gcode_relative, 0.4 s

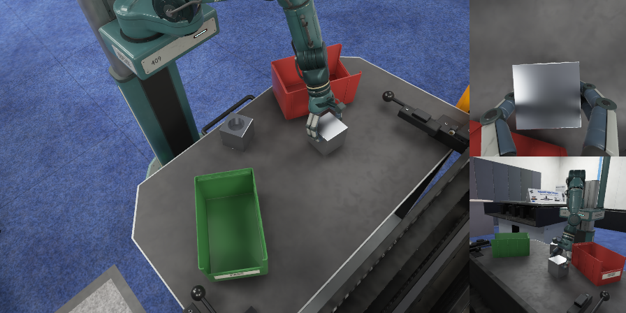R 551 224 61, 38 -5 -92, -14 -99 0, 70, tips 0 -43 123, 10 41 123, -10 41 123. Camera 887 -308 836, -49 30 -82, 66 75 -11

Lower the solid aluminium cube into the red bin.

G91 G1 X-1.7 Y-0.9 Z39.5 A0.0 B0.0 C0.0 S55.3
